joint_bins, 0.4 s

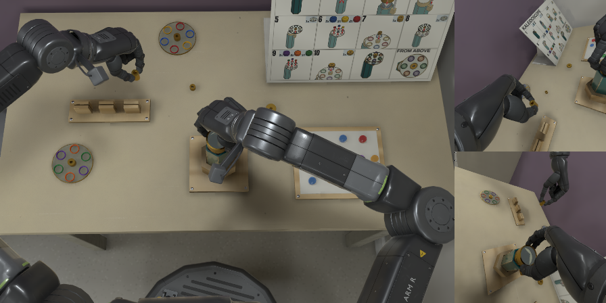R joints 90 18 -72 104 -107 72 -156, 444 78 186, 0 0 -100, 49 87 0, 42, tips 15 17 124, 24 73 126, 6 74 125, -10 43 56, -22 42 51. L joints 124 64 -114 96 111 -50 5, 534 281 208, -6 -20 -98, -90 44 -3, 2, tips 16 -34 124, 16 -57 126, 7 -45 62, -10 -43 56, -22 -42 51. Torso joints 229. Base. Camera 139 -16 1091, 30 7 -95, 25 -97 1

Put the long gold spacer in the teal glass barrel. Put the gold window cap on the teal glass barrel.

125 129 126 129 125 125 128 71 128 128 128 128 128 128 128 128 128 128 128 128 128 128 128 128 128 128 128 128 128 128 0 128 128 128 128 128 128 128 128 128 128 128 128 128 128 128 128 128 128 128
